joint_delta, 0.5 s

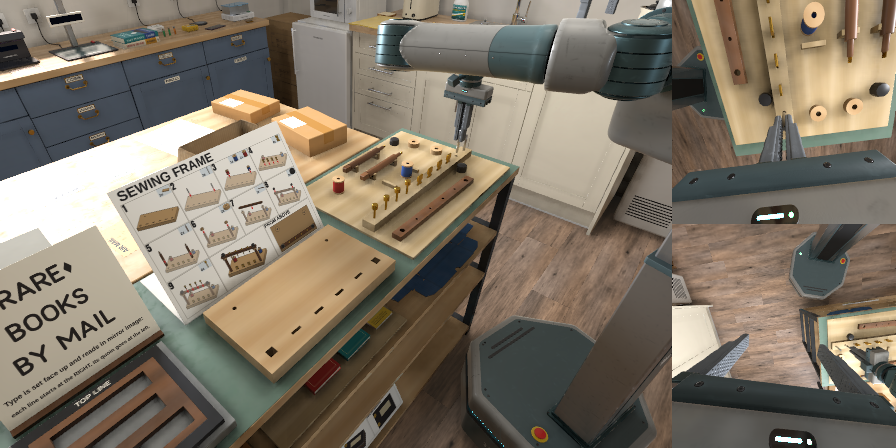R joints 113 56 -79 124 -62 107 -107, 438 -281 430, 0 0 -100, 0 100 0, 128. L joints 86 27 -102 110 81 -78 12, 536 78 104, 1 0 -100, 96 29 0, 6. Torso joints 815. Base. Camera -259 1015 679, 67 -41 -62, -53 -85 -2

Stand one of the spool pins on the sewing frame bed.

R502499501498502502499500 L545651505606531480447494 T498 B500500500
